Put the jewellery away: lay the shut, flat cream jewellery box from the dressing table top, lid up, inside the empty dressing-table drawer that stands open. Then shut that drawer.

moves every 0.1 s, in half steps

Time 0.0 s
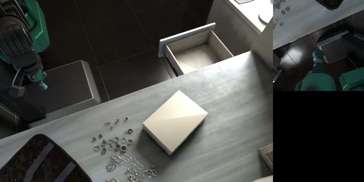C560 R424632330494599490402492480040e413593354

hold
R508502499499500498500
R521506498496498495500
R544512496491496489500
R569518494487496480500
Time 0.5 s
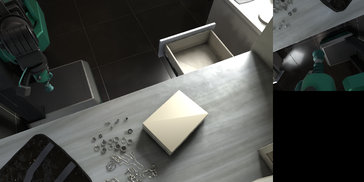C560 R430634329500599486402496479040e416594355

R591524489482494473500
R604528488478494470500
R608528488478494470500
R609528490478492468500
R611530489478492468500
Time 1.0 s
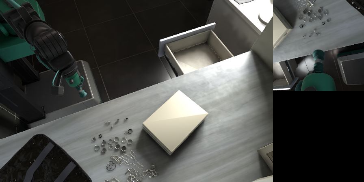C560 R457641327527591469406518472040e427602359

R613530488478494470500
R612530487484494479500
R613530488491494484500
R610530487500494496500
R611528489507494506500
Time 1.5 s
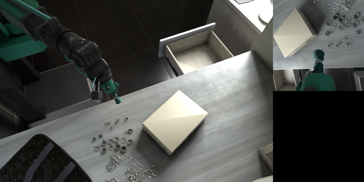C560 R486649324539584464410527465040e446612359

R610530487515494515500
R608530488521496524500
R610530487523496529500
R610528487524494531500
R608532488526494530500
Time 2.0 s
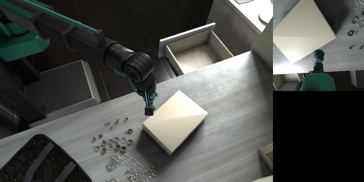C560 R515657321519597482407512465040e482613346

R606540489528496529500
R592552491524496525500
R573564492519496520500
R544560496513498514500
R522546499508498508500
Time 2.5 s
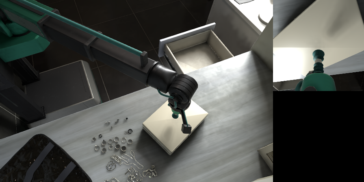C560 R534671319501600499407501463040e512623334

R504526500503500503500
R500510500
hold
hold
R500498500500500500460
R500502500
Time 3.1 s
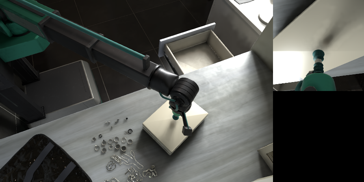C560 R534673319500600500407500463040e514626333

R500508500
R500512500
R500512500
R500510500
R500512500
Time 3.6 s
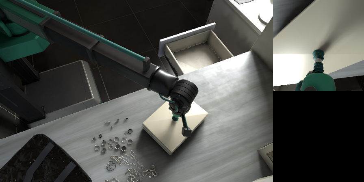C560 R535676319500600500407500463000e514628333

R500496500
hold
hold
hold
hold
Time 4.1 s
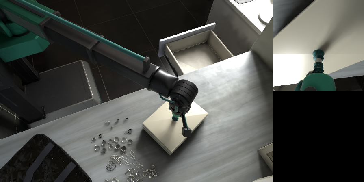C560 R535676319500600500407500463000e514628333

hold
R501486502
R503472507
R510458524500504500500
R519452544500506500500
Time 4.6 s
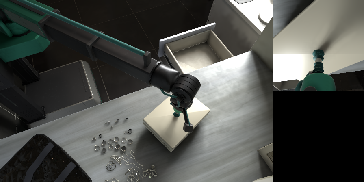C560 R536670322500600500406500465000e515624335

R532464569500508500500
R543482588500508500500
R547496598500508500500
R549498603500510500500
R547498599500510500500
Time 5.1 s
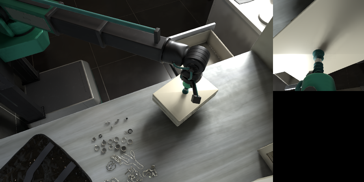C560 R547667346500600500404500473000e523620355

R548496601500510500500
R548496601500510500500
R547498599500510500500
R547498599500510500500
R548498601500510500500
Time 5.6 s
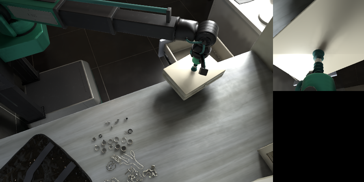C560 R559667373500600500402500482000e534620379

R547498598502508499500
R549498599502508499500
R549498599500510500500
R547498599500510500500
R545498598500510500500
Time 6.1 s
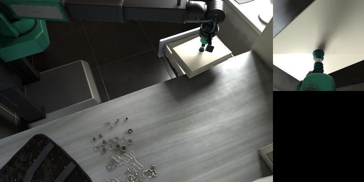C560 R571667398500600500400500490000e546620402

R547496599500510500500
R548498601500510500500
R546502596500508500500
R542514587502508499500
R536524574502508499500
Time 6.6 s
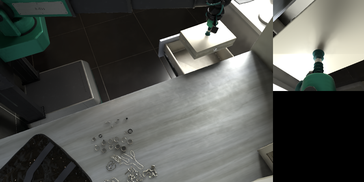C560 R583669423500600500400500499000e557621424

R521530543500508500500
R509526520
R502514504
R500502500
hold
hold
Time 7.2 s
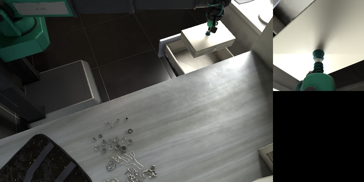C560 R584674427500600500400500501000e560626429

R500510500
R500526500
R500552500
R500572500
R498588501
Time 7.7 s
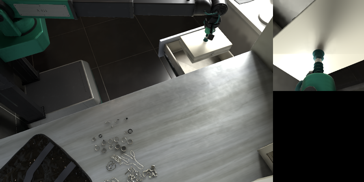C560 R585686427500600500400500501000e560635429

R500594500
R500596500
R500594500
R500590500
R501582502
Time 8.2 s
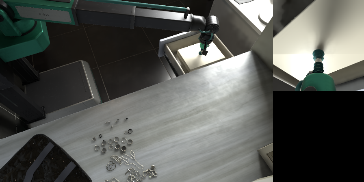C560 R585711427500600500400500501000e560658429

R500560500
R498538501
R498522501
R500512500500500500530
R500506500
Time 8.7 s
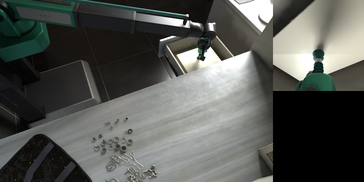C560 R584720427500600500400500501000e560668430

hold
hold
hold
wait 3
R500488504499500498500
R498470510496498495500
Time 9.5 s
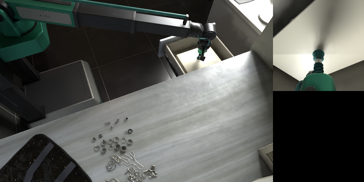C560 R584719428500600500400500501040e560667430

R493442518492496492500
R487422530488496492500
R481414547484494489500
R476414565480492485500
R468436583478490484500
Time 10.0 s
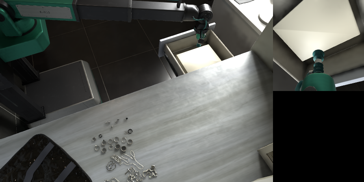C560 R581700438510599489401509496040e551651444

R463458596476492484500
R462480608476492484500
R461494606478492484500
R460504604478490484500
R465512596478490485500
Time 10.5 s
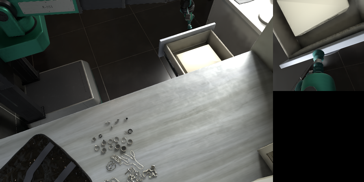C560 R570695464526592470404522485040e533649475

R473534573479492487500
R484556544482494488500
R499564507484494489500
R509558481488496492500
R514536461494498496500
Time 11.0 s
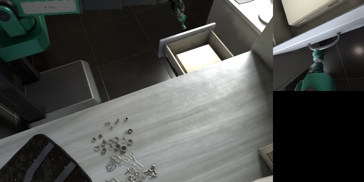C560 R567707472537583458407528475040e525663487

R517516453497498497500
R522504440497498499500
R526500430497500499500
R533498410
R535500400497500499500
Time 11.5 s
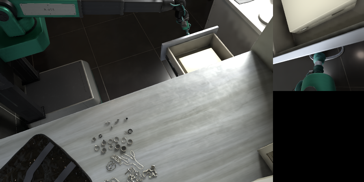C560 R573709457538581456408529474040e530666474

R537502395
R539502394499500498500
R538500396499500498500
R538500401497500497500
R539502398
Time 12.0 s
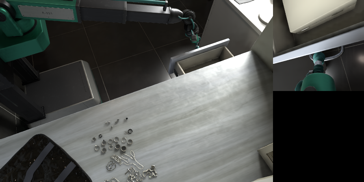C560 R583709431540580455409530473040e539667452

R538502396497500499500
R538500396
R537500399499500498500
R537500404498500496500
R533502414
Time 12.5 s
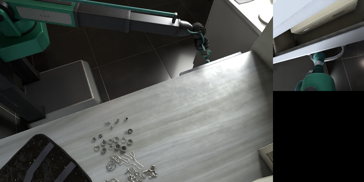C560 R593709406541578453409532473040e548668431

R523502438
R515500459498500501500
R508500477
R506500484
R505500487
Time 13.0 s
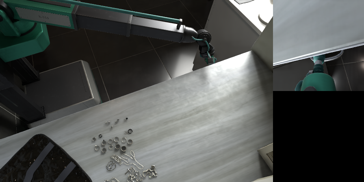C560 R596709396541578453409531472040e552668422

R504500489
R502500490
hold
hold
R496496502
R491490515
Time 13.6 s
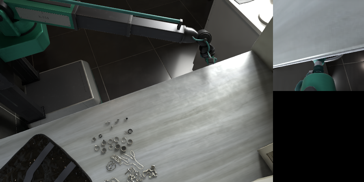C560 R597709397541578453409531472040e552668422

R478476540
R467462564
R458448570
R460446563
R468458547
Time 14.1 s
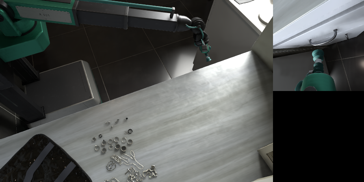C560 R588699409541578453409531472040e543659434

R479472531
R492486512
R498496501
hold
R499500498
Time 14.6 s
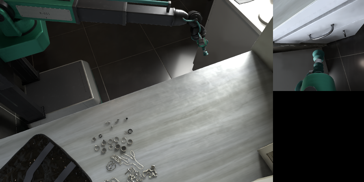C560 R585696413541578453409531472040e541656438

hold
hold
hold
R500500500
hold
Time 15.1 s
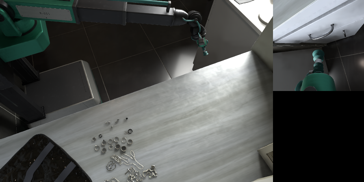C560 R585696413541578453409531472040e541655438

hold
hold
hold
hold
hold
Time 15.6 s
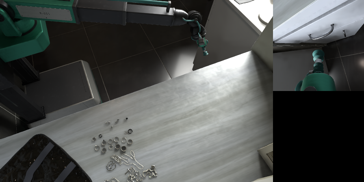C560 R585696413541578453409531472040e541655438

done
